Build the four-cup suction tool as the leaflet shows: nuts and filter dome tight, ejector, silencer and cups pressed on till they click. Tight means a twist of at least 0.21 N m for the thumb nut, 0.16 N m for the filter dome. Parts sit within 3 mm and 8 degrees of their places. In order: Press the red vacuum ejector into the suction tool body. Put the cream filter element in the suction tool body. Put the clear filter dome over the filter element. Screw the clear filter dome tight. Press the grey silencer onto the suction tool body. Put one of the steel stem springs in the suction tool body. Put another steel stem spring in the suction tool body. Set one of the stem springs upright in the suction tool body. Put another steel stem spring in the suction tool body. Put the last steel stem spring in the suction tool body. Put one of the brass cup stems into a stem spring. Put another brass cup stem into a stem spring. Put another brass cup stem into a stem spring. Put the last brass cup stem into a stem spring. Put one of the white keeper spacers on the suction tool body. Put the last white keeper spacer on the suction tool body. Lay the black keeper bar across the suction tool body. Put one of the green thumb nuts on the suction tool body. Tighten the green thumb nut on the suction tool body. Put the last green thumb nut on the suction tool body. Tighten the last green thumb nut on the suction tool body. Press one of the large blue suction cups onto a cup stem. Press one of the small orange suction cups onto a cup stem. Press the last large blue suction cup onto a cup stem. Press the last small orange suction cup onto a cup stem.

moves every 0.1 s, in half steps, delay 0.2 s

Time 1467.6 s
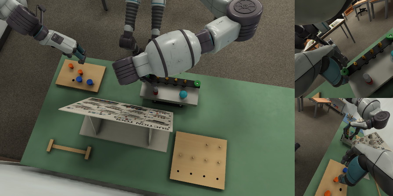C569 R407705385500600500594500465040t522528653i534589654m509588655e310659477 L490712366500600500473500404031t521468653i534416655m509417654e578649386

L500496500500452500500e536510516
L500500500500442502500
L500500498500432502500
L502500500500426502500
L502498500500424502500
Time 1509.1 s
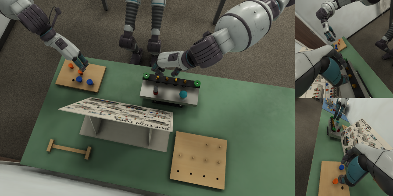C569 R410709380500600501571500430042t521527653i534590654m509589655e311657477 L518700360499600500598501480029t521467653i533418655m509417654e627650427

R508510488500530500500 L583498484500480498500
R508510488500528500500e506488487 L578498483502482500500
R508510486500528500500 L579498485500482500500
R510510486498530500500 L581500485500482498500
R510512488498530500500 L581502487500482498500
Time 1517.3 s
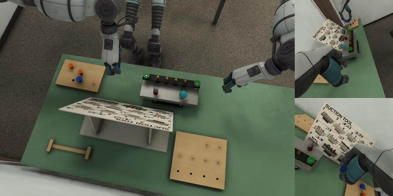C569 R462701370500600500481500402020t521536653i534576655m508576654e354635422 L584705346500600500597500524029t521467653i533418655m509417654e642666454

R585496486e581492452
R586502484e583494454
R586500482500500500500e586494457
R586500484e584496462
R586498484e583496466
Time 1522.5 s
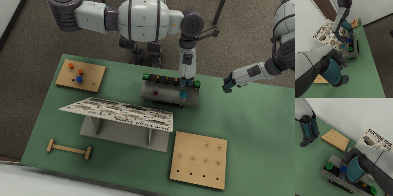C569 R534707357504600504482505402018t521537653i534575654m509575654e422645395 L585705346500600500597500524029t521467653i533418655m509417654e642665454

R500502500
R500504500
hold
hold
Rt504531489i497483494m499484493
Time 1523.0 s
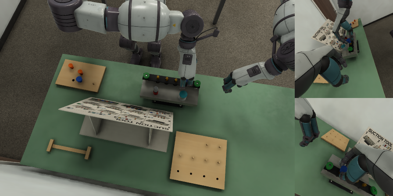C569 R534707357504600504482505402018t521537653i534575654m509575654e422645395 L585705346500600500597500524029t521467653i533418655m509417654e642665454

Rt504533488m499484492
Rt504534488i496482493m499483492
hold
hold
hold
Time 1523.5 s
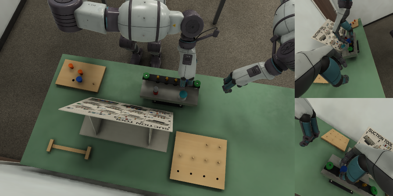C569 R534708357504600504482505402017t521537653i534574654m508575654e422645395 L585705346500600500597500524029t521467653i533418655m509417654e642665454

R500504500
hold
R500506500
hold
R500508500
hold
R500510498
R500512498
R500514500
hold
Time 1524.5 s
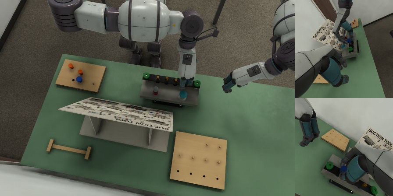C569 R534708357505600504482505402017t521537653i533574654m508575654e422646395 L585705347500600500597500524029t521467653i533418655m509417654e642665454

hold
R500514498
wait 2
R500516498
Re502502500
hold
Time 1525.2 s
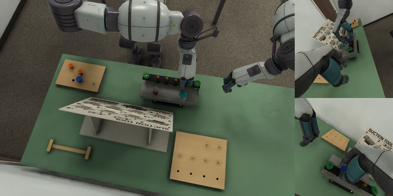C569 R534708357505600504482505402017t521537653i533574654m508574654e422646395 L584704347500600500597500524029t521467653i533418655m509417654e642665454

R500518500
hold
R500520500
hold
R500522498
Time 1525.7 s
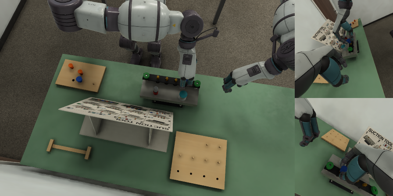C569 R534708357505600504482504402017t521537653i533574654m508574653e422645395 L584704347500600500597500524029t521467653i533418655m509417654e642665454

Rt504535487i497484494
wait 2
R500518500t504533488i498484494m500485494
R500516500
R500514500t504531489i498485495m500486495
R500512500
R500508500
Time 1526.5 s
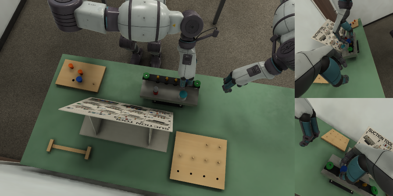C569 R534708357505600504482505402017t522537653i535574654m508575654e422645395 L584704347500600500597500524029t521467653i533418655m509417654e642666454

R500506500t503530490i497486495m500486494
R500504500
R500502500
hold
R502500500t503529490
hold
R500498500
R500498500
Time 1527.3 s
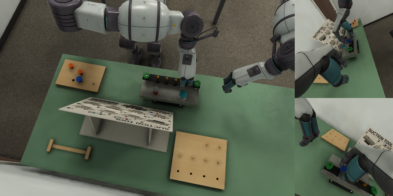C569 R534708357504600504482505402017t522537653i535574655m509575654e422645395 L585705346500600500597500524029t521467653i533418655m509417654e642665454

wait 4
R500498500
hold
R500496500
hold
R500494500
hold
hold
hold
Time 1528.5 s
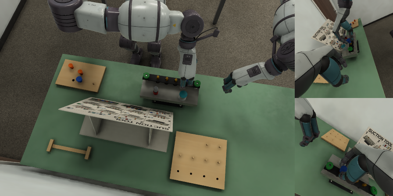C569 R534707357504600504482505402017t522537653i535574655m509575654e422645395 L585705346500600500597500524029t521467653i533418655m509417654e642665454

hold
R500500500t504532488i496485494m499484492
R500498500t504534488i496484494m499483492
R500494502t504534487i496483494
R500494502498500502500
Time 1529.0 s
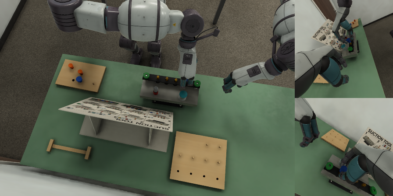C569 R534706357504600504482505402017t522537653i534574655m509575654e422645396 L585705346500600500597500524029t521467653i533418655m509417654e642665454

R500494500
Re505486503
hold
R500502500
hold
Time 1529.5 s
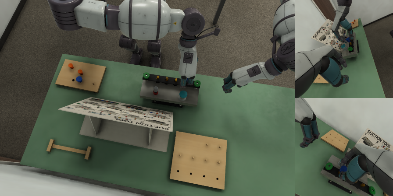C569 R534705357503600503482504402017t522537653i534574655m509575654e422642396 L585705346500600500597500524029t521467653i533418655m509417654e642665454

R500506500
hold
R500504500
R500504500
hold
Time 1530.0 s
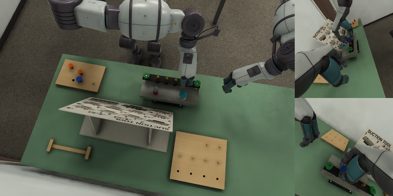C569 R534706357503600503482504402017t522537653i534574655m509575654e422643396 L585705346500600500597500524029t521467653i533418655m509417654e642665454

R500504500
hold
R500504500
hold
hold
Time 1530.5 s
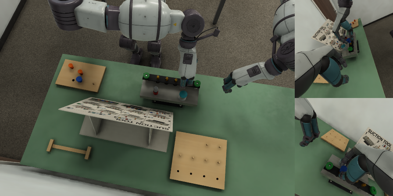C569 R534707357503600503482504402017t522537653i534574655m509575654e422643396 L585705346500600500597500524029t521467653i533418655m509417654e642665454

hold
hold
R500502500
hold
R502502500
R502502500
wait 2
R500504500
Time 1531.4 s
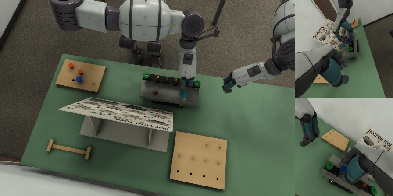C569 R535707357503600503482504402017t522537653i534574655m509575654e423644396 L585705346500600500597500524029t521467653i533418655m509417654e642665454

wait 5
R500504500
hold
R500506500
hold
hold
hold
hold
R500508500
hold
hold
R500510500
R500512500
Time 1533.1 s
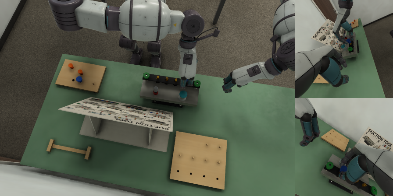C569 R534708357504600503482504402017t522537653i534574655m509575654e423644396 L584704347500600500597500524029t521467653i533418655m509417654e642665454

R500514500
hold
R500516498
R500518498
hold
R500518500
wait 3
R500522500
R500524498
hold
R500526500
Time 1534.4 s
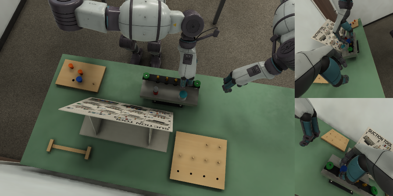C569 R534708357504600503482503402017t522537653i534574655m509574654e422645396 L584704347500600500597500524029t521467653i533418655m509417654e642665454

R500528500
R500530500
R500530498
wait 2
R500526498t503531489i497485494m499486494
R500524498t502529490i497486495m499487495
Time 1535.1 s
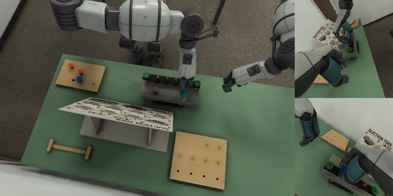C569 R534708357504600503482503402016t522537653i534574655m508574653e422645395 L584704347500600500597500524029t521467653i533418655m509417654e642665454

R500522498t502527491i497487495m500488495
R500518500i497488496
R500514500t502526492m500489496
R500510500t502525492
R502508500
Rt502524492i498488496
R500506500
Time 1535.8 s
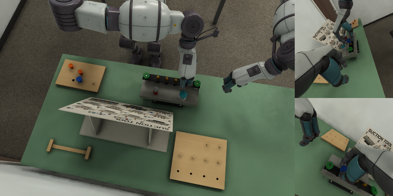C569 R534708357504600503482504402017t522537653i534574655m508575654e422645395 L584705346500600500597500524029t521467653i533418655m509417654e642665454

R500504500
R500502500
hold
R500500500
hold
R502500500
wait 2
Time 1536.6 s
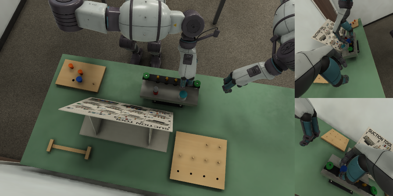C569 R534708357503600503482504402017t522537653i535574655m508575654e423645395 L585705346500600500597500524029t521467653i533418655m509417654e642665454

hold
R500500500
R500498500
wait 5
R498500500
R498502500
hold
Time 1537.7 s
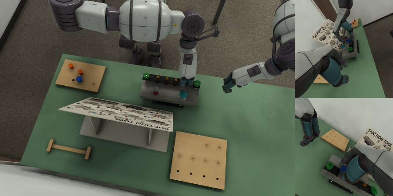C569 R535708357503600503482504402017t522537653i535574655m508575654e423645396 L585705346500600500597500524029t521467653i533418655m509417654e642665454

R500502502t501518495i498491497m500491497
R500502502t500506499i499497499m500497499
Rt500499500i500501500m500501500
hold
Ri500501500m500501500
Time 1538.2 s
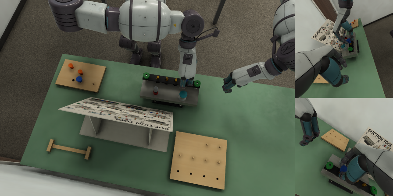C569 R534708357503600503482504402019t522536653i535575655m508575654e422645395 L585705346500600500597500524029t521467653i533418655m509417654e642665454

Rt500500499i500501500m500501500
Rt500498500i500503500m500503500
Rt500494500i500509500m500508500
Rt499492500i499511499m500511500
Rt499495500i499507500m500508500
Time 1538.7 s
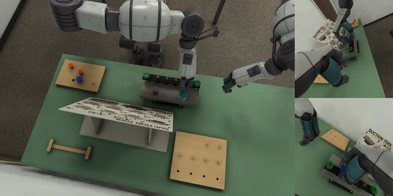C569 R534708357503600503482504402024t522534653i535578655m508578654e422645395 L585705346500600500597500524029t521467653i533418655m509417654e642665454

Rt499499500m501503500
Rt500502500
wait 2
R500492500
R500484500
R498478500e499482504
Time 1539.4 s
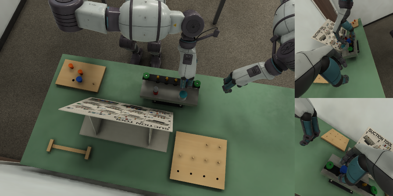C569 R534708357503600503482504402037t522530653i534587655m509587654e422645395 L585705346500600500597500524029t521467653i533418655m509417654e642665454

R498478500
R496478499
R492480501
R480482504498502502500
R463484507494502503500
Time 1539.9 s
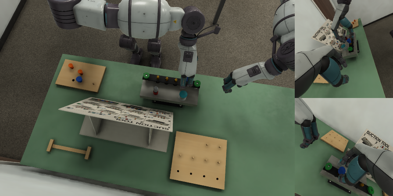C569 R534703357503600503482504402037t522530653i534587655m509587654e422641396 L585705346500600500597500524029t521467653i533418655m509417654e642665454

R439486513495500505500e447482508
R420490519495500505500e427480512
R408496519e415486514
R404502520e407498515
R406504520e406502518
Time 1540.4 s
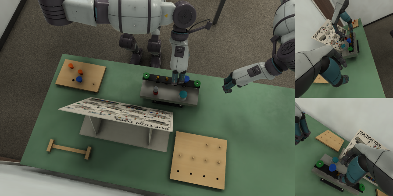C569 R520699360500600499481499402037t522530653i534587655m509587654e408637399 L585705346500600500597500524029t521467653i533418655m509417654e642665454

R406506520e408502521
R406504520e409498527
R406504520e408504530
R406504520e407506534
R404502518e406504540
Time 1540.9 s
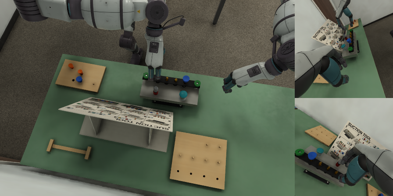C569 R497700365500600499481499402037t522530653i534587655m509587654e384638404 L585705346500600500597500524029t521467653i533418655m509417654e642666454

R402506518e407506544
R404502518e407508548
R406502518e410508552
R404508520e411514555
R406508522e411514559
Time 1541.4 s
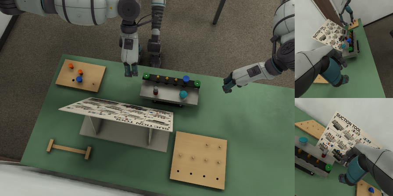C569 R473701370500600499481499402037t522530653i534586655m509587654e361640416 L584705346500600500597500524029t521467653i533418655m509417654e642666454

R405512526e415516565
R405514526
R405520524
R407518524e421526578
R407520526e424524583
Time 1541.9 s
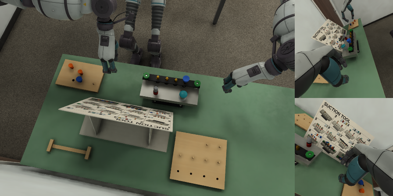C569 R449704376500600499481499402037t522530653i534586655m509587654e339645433 L585705346500600500597500524029t521467653i533418655m509417654e642666454

R409518525e429522587
R411518525e431526590
R411518525e436528593
R409518523e439530599
R407516524e444528604
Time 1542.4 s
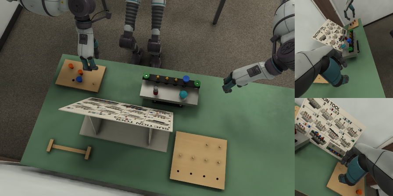C569 R426709382500600499481499402037t522530653i534586655m509587654e321652455 L585705346500600500597500524029t521467653i533418655m509417654e642666454

R407516524e451532605
R413516523e458528601
R424518520
R444518515
R465518509
